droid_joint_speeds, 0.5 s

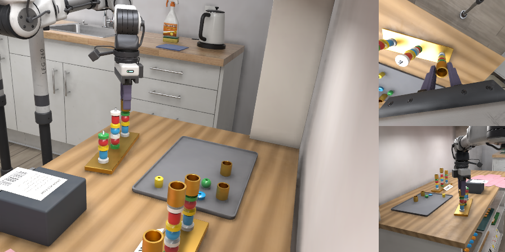R joints -94 102 91 140 83 80 -97, 529 128 117, 1 1 -100, -79 62 0, 27. Torso joints 641. Base. Camera 1141 -587 436, -45 81 -37, 85 52 9

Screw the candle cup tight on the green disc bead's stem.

[0.00, -0.08, -0.03, 0.00, 0.04, 0.08, 2.06, 0.84, 0.000, 0.000, 0.000, 0.000]
